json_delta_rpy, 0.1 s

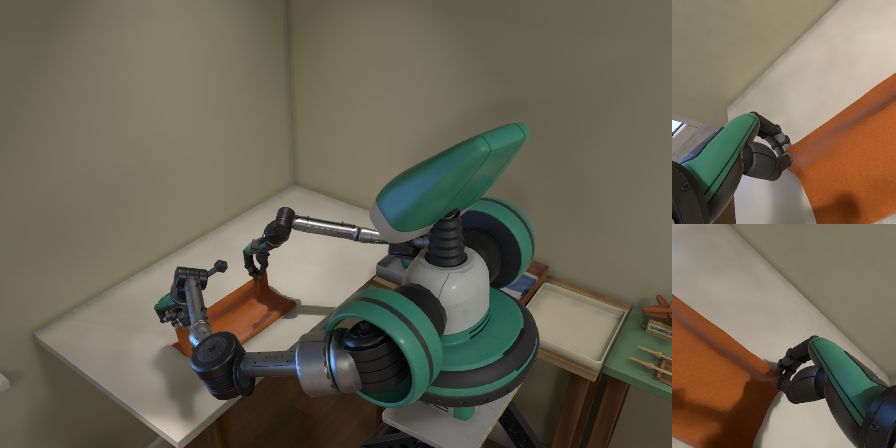R 668 -137 71, -7 0 -100, 100 6 -7, 0, tips 16 44 122, 24 55 124, 6 53 124, -10 43 56, -22 42 51. L 670 141 71, -7 0 -100, -100 5 7, 0, tips 16 -43 122, 23 -55 124, 5 -54 123, -10 -43 56, -22 -42 51. Base. Camera -347 830 1072, 52 -68 -51, -80 -60 0

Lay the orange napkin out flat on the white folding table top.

{"right": {"position": {"x": 2.6, "y": 0.2, "z": -5.5}, "rotation": {"roll": 0.2, "pitch": 0.5, "yaw": 0.0}}, "left": {"position": {"x": 3.1, "y": -0.2, "z": -5.9}, "rotation": {"roll": 0.2, "pitch": 0.5, "yaw": 0.0}}}
